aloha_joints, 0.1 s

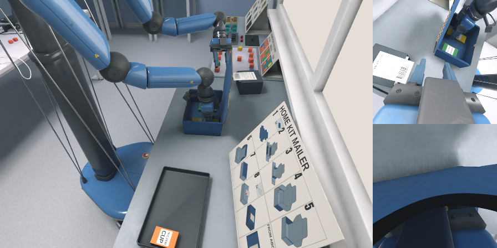R joints -26 19 59 -3 -71 24, 523 -9 20, 14 1 -99, 5 -100 0, 58. L joints 24 18 74 45 -99 -88, 545 256 157, 17 -69 -71, -94 -33 9, 45. Torso joints 755. Base. Camera 584 -740 675, -17 72 -67, 98 19 -4
[0.425, 0.322, 1.296, 0.781, -1.732, -1.538, 0.48, -0.461, 0.338, 1.037, -0.056, -1.248, 0.421, 0.62, 0.755, 0.000, 0.000, 0.000]

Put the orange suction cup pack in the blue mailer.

[0.425, 0.321, 1.298, 0.781, -1.733, -1.537, 0.48, -0.459, 0.321, 1.111, -0.055, -1.304, 0.416, 0.62, 0.755, 0.000, 0.000, 0.000]
